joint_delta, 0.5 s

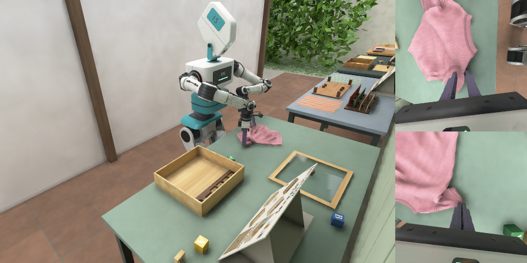R joints 99 29 -119 106 90 -65 44, 418 -123 25, 1 -2 -100, 52 -85 2, 2. L joints 52 40 -88 142 29 -102 8, 328 130 28, 42 1 -91, -90 -6 -42, 25. Torso joints 360. Base. Camera 1051 -1226 801, -60 64 -48, 74 67 -3

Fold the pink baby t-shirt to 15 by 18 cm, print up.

R500499500500500500500498 L589505598456722477514515 B500500500
